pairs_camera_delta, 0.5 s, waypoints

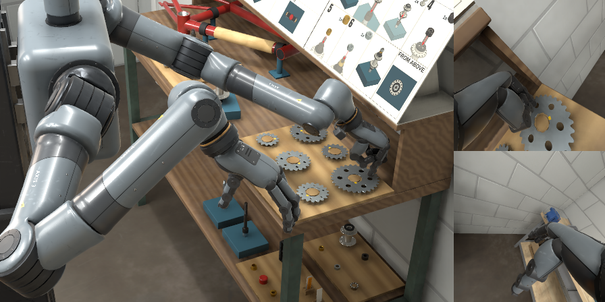R 52 96 1275, 0 83 56, 96 16 -24, 96, tips 17 -13 122, 29 106 123, 6 107 125, -18 107 121. L 345 46 1826, -1 83 55, -100 3 -5, 0, tips 24 -44 80, 24 -48 124, 6 -44 75, -13 -40 67. Base. Camera 1094, 0 -83 -56

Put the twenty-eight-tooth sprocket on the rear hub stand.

R: position x=+0 y=+0 z=+0 thumb thumb_x=+0 thumb_y=+0 thumb_z=+0 | L: position x=+0 y=+6 z=+5 thumb thumb_x=+1 thumb_y=+0 thumb_z=+0 index index_x=+0 index_y=+1 index_z=+0 middle middle_x=+0 middle_y=+0 middle_z=+1 ring ring_x=+0 ring_y=+1 ring_z=+0 | base forward=+0 left=+0 turn_left=+0.0
